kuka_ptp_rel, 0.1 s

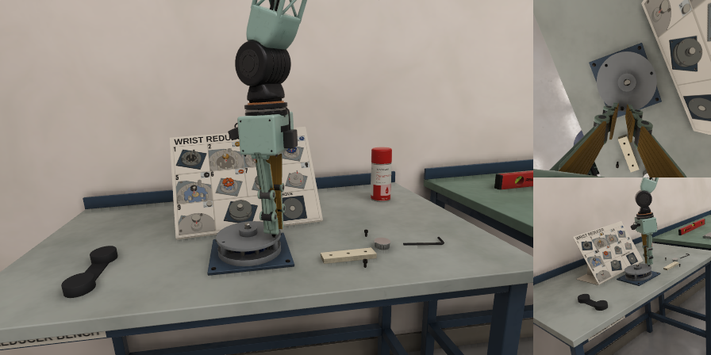R joints 45 35 120 0 25 163, 489 -458 91, 0 0 -100, -47 -88 0, 20. Torso joints 153. Base. Camera 548 222 367, -7 -97 -25, -99 9 -6

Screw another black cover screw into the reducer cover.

PTP_REL {A1 0.18, A2 -0.59, A3 0.75, A4 -0.07, A5 -0.26, A6 -5.65}
GRIP(29.6)
